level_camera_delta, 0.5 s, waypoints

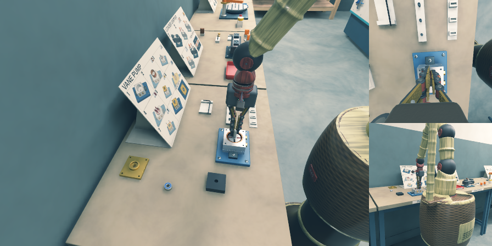R 165 541 559, 0 100 0, 98 0 -21, 3. Camera 613, -3 67 74, 100 4 0

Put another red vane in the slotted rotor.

R500500500500500500515
